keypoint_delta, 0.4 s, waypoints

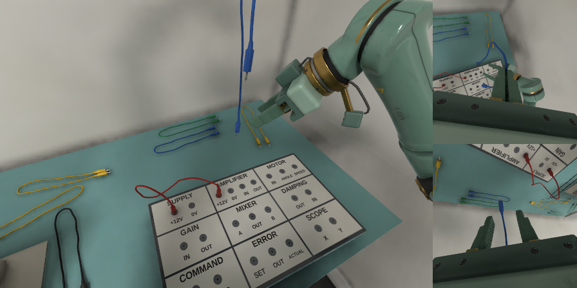R 93 239 320, -55 79 28, -46 0 -89, 40. L 42 -27 305, 37 80 48, 93 -36 -13, 2. Base. Head -7 45. Camera 524, 0 71 70, 100 0 0

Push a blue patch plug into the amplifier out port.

R462556534499498501498498501 L500500500496501500504498499 B500500500
